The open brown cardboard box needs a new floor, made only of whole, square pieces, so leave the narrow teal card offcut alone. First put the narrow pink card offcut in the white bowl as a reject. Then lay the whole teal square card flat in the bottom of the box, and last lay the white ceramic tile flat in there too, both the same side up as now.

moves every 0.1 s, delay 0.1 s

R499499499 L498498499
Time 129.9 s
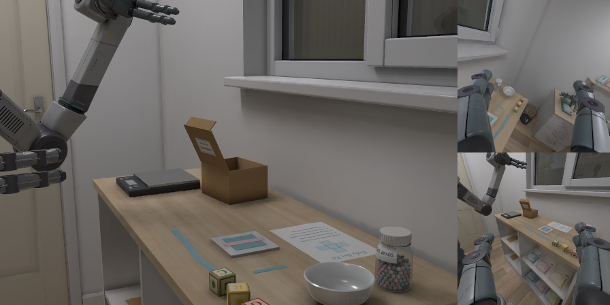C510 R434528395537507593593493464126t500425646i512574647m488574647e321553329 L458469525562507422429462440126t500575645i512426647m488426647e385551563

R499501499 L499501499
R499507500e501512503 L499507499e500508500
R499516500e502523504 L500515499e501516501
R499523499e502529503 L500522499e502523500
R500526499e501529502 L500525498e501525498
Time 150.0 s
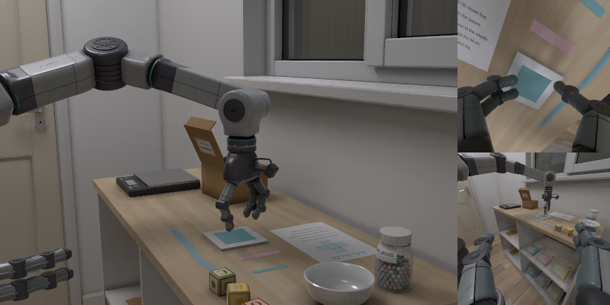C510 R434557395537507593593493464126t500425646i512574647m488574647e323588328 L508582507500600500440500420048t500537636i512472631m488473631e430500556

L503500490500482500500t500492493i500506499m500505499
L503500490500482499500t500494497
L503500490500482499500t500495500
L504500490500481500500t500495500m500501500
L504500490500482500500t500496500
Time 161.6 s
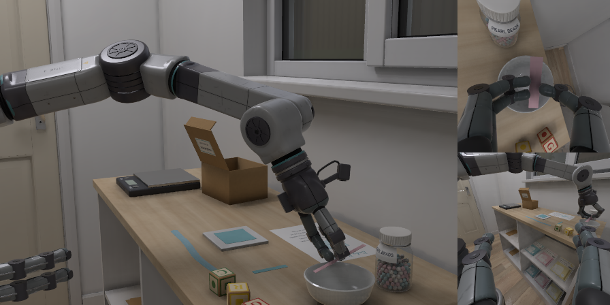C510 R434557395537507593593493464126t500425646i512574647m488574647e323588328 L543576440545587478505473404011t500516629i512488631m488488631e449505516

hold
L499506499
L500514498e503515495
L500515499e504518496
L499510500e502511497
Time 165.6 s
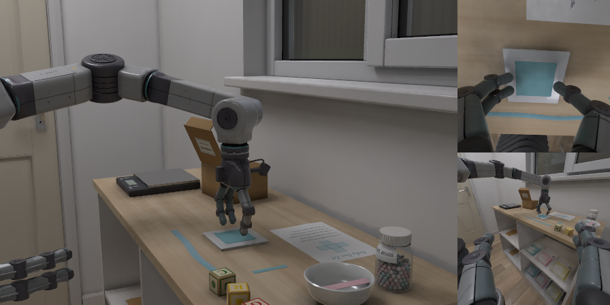C510 R434557395537507593593493464126t500425646i512574647m488574647e323588328 L504587514500600500539500408061t500539638i512461639m488461639e426509564

L497504499
L497510498
L498508498
hold
hold
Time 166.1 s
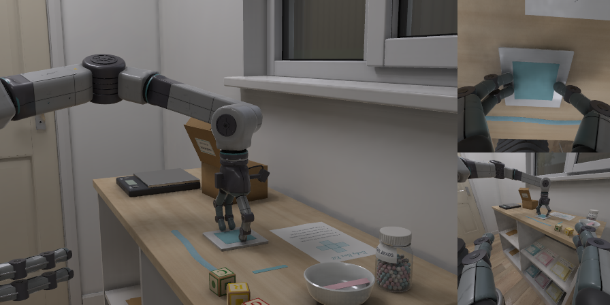C510 R434557395537507593593493464126t500425646i512574647m488574647e323588328 L503591514500600500540500408061t500539638i512461639m488461639e426510564

hold
L498499500
L498502500
L498505500
L499508500
L499510500
L498511500t500501501i500501501m500501501
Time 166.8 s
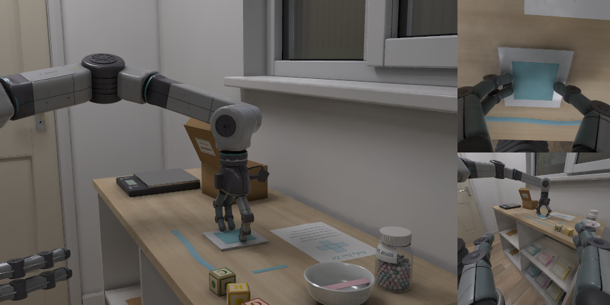C510 R434557395537507593593493464126t500425646i512574647m488574647e323588329 L503591514501600500540500408062t500539637i512460638m488460638e426510564

L498512501
Lt500502502
Li500503502m500502502
Lm500503502
Lt500503502
Lt500503502
Li500504502m500504502
L498514501t500497496i500507494m500507494
L498517501t500496494
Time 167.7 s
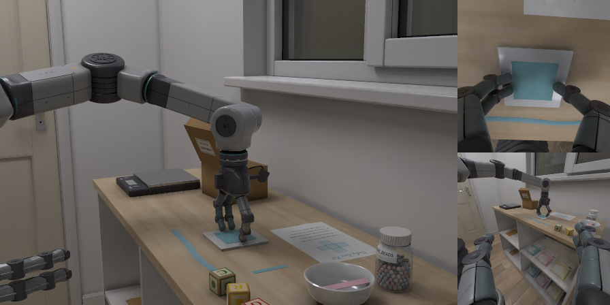C510 R434557395537507593593493464126t500425646i512574647m488574647e323588329 L504591514501600500540500408060t500538637i512461638m488461638e427510563

L498517501i500505496m500505496
Lt500497502i500502502m500502502
L497512503501500501500t500494503i500505503m500505503
Lt500491502i500507503m500507503
hold
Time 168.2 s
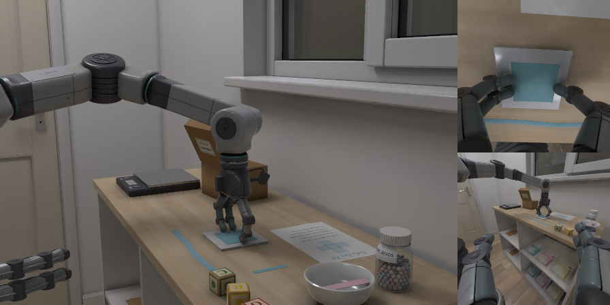C510 R434557395537507593593493464126t500425646i512574647m488574647e323588329 L504592513501600500539499408058t500538634i512463635m488463635e427510563

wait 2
Lt500492501i500506501m500506501
L497514504t500494501i500505501m500505501
L497512504
L497510504t500495501i500504501m500504501
L497507504t500496501
L497505504
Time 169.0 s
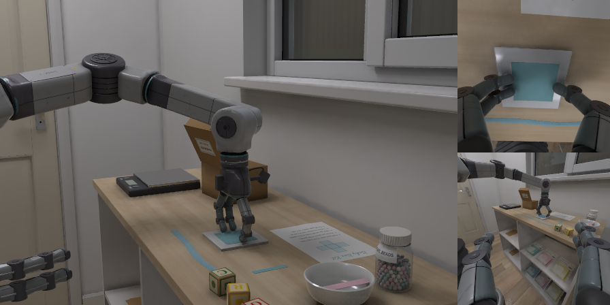C510 R434557395537507593593493464126t500425646i512574647m488574647e324588329 L504591513501600499539499408057t500538635i512464636m488464636e427510563

L497502503t500496500i500502500m500502500
L497500503
L497497502t500495499i500502499m500502499
L498492502
L499479503
